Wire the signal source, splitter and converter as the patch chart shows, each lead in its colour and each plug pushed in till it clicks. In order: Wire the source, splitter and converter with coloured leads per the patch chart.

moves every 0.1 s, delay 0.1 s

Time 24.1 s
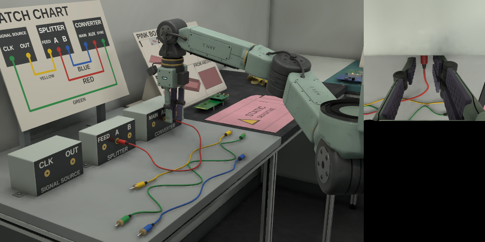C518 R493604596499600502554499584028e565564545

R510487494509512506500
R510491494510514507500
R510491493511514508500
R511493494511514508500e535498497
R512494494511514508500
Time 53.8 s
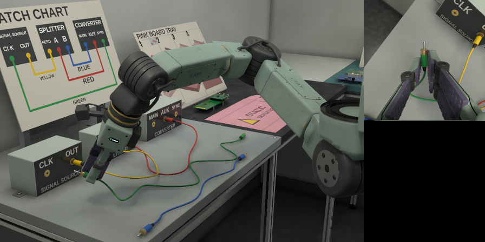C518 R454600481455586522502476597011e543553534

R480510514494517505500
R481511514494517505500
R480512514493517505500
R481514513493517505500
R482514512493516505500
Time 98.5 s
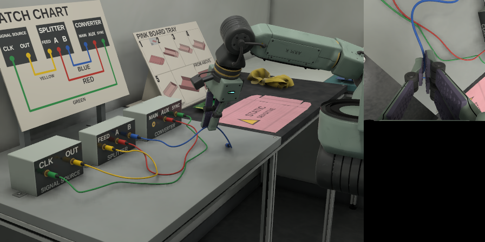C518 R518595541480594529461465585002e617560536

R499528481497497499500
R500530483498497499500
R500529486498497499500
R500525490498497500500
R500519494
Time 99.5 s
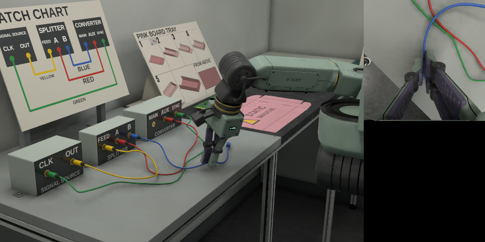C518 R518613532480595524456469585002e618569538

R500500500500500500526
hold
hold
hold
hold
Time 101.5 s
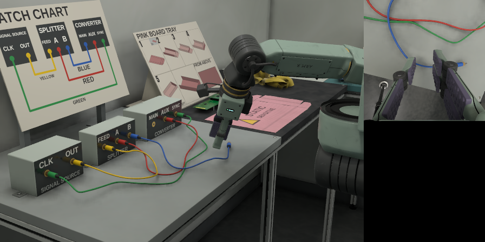C518 R523601539480590538518465592029e623561533

R507495511501519505500
R507496511500518504500
R507497512499518505500
R506498512499519505500
R507498512499519506500
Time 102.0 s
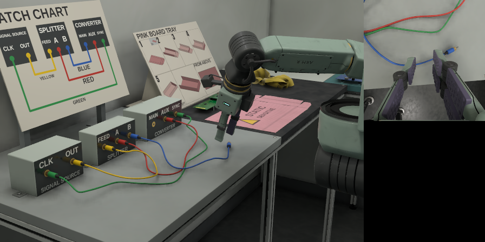C518 R527599545486589543550469581029e624557531

R506499512499518506500
R507499513499519506500
R506500512500518506500
R506501511500518507500
R505502511499518507500
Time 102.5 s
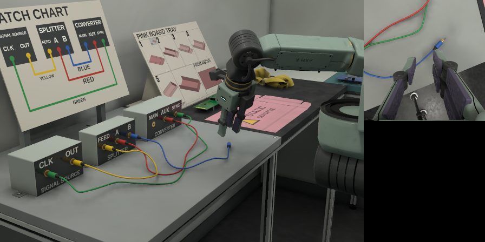C518 R530598551491588546577477560029e625555529

R505502511499518507500
R504503510500518507500
R504503509500518508500
R503504509500518508500
R503505508499518508500
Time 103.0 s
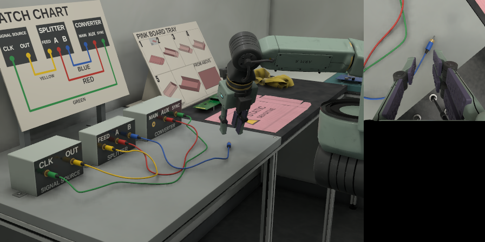C518 R532600556494588547594489532029e626556529

R502506507499517508500
R502506507499517509500
R501506506500518509500
R500507505500518509500
R499506503500515507500
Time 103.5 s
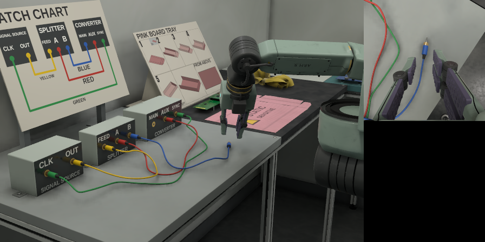C518 R533603560496588548600505501029e626557529

R499505502499511506500
R499503500499506504500
hold
hold
hold
R500504506493499499500
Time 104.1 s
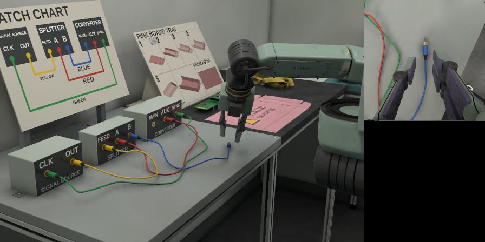C518 R532605560495588548598512487029e626559530

R500507512486499498500
R500509514483499498500
R499509511482498498500
R500510509482498498500
R500510507483498498500
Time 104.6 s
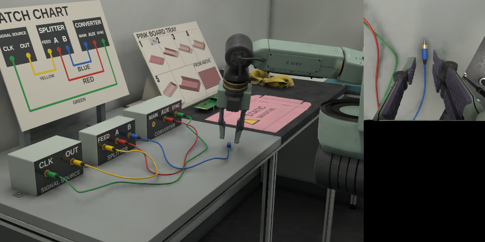C518 R532608565497596527599506487029e622563533

R500510506483498498500
R499510504485499498500
R499511502490500499500
R500512501
R501508500
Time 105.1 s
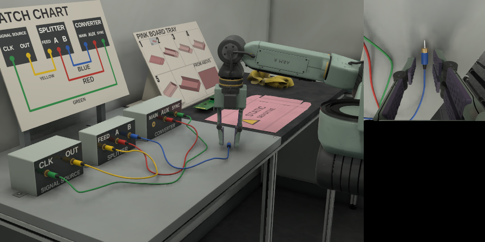C518 R532613567500600500599500488029e616568538

hold
hold
R500500500500500500472
hold
hold
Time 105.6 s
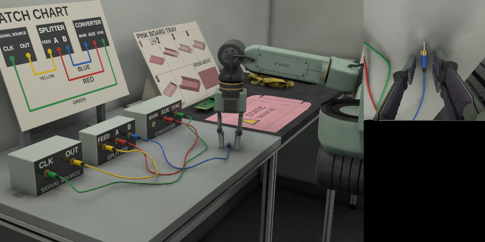C518 R532615567500600500599500488028e617569538

hold
hold
hold
R500498500
R499491501501498500500
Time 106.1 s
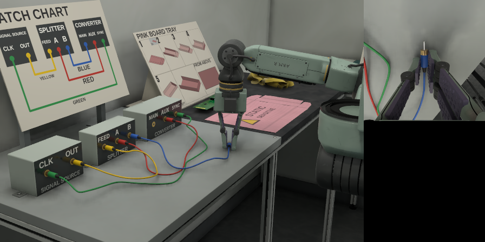C518 R532615567500600500599500488011e617569538

R498483501503495501500
R496478500506491502500
R494479500509488504500
R492481500512488505500e507499496
R491484500514488506500e511502495
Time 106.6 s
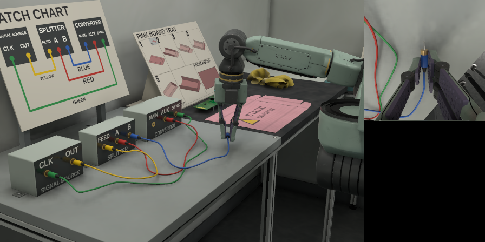C518 R531607568497600507600503500011e617565537

R491488501514489507500e512503494
R489489501513488508500
R488491502513488508500
R486492502513488508500
R483494503511487508500
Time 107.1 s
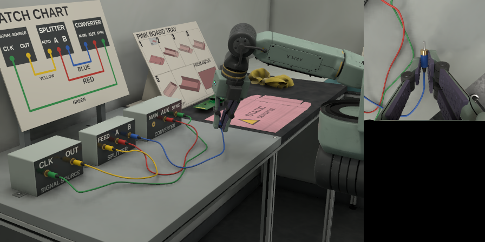C518 R526601568481594529597513523011e623567534

R479496504509486507500
R474499506507483504500
R470501508505481502500
R469505509504481500500
R469508510504482499500
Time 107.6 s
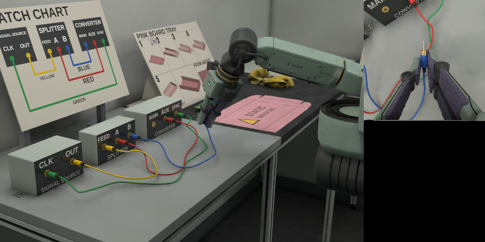C518 R514599571464587534585516550011e622573536

R468511511505482499500
R468514512506482498500
R469518513507482498500
R471519513507483497500
R478517511506487497500
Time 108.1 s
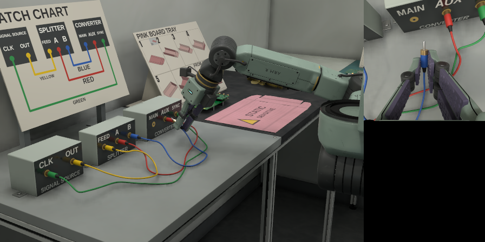C518 R498605576456585528565508576011e610577542

R485512508505491498500
R493506505504495499500
hold
R500501500
hold
